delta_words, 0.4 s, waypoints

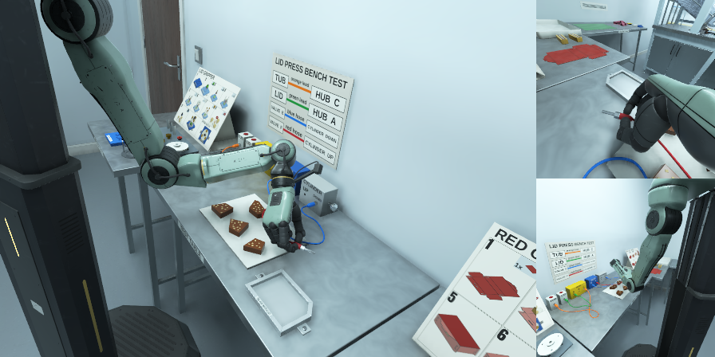R 124 601 708, 41 88 -24, -51 0 -86, 0, tips 22 41 129, 25 67 131, 8 53 79, -13 49 72. Base. Camera 641, 4 49 87, 100 -8 0

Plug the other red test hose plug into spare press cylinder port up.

R left 24 up 62 away 11 tipnear 1 ccw 16 tipright 2 close 1t501507497i501494496m500501497r500502496 B500500500
